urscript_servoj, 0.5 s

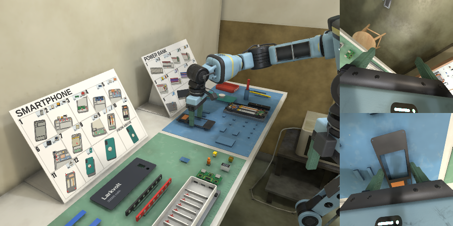R joints 89 24 -76 64 -110 86 -121, 600 -187 844, 0 0 -100, 33 94 0, 72. L joints 124 93 -90 138 -80 100 -119, 290 389 1041, 0 0 -100, -25 97 0, 110. Torso joints 454. Base. Camera 530 855 1418, 16 -87 -46, -98 -17 0
servoj([1.5596, 0.4114, -1.3225, 1.1253, -1.9163, 1.5054, -2.1189]) # right
rq_move(89) # right
servoj([2.1644, 1.6250, -1.5686, 2.4139, -1.4022, 1.7375, -2.0812]) # left
rq_move(0) # left
set_torso([0.454])
set_base([0.000, 0.000, 0.0000])

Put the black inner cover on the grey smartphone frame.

servoj([1.5764, 0.5335, -1.3025, 1.3421, -1.8842, 1.5780, -2.0346]) # right
rq_move(97) # right
servoj([2.1646, 1.6247, -1.5685, 2.4143, -1.4021, 1.7376, -2.0803]) # left
